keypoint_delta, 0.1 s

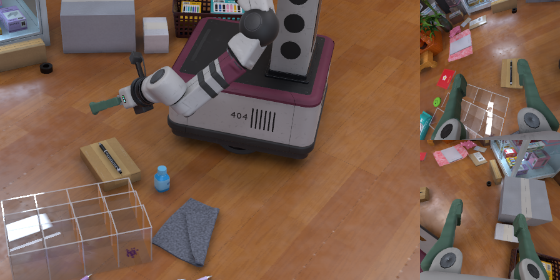R -115 931 2094, -77 61 -20, -10 19 98, 100. L -188 974 1397, -63 58 51, 69 11 72, 100. Camera 1275, 3 61 79, 100 -5 0

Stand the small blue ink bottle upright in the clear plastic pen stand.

R500519500 L500519500
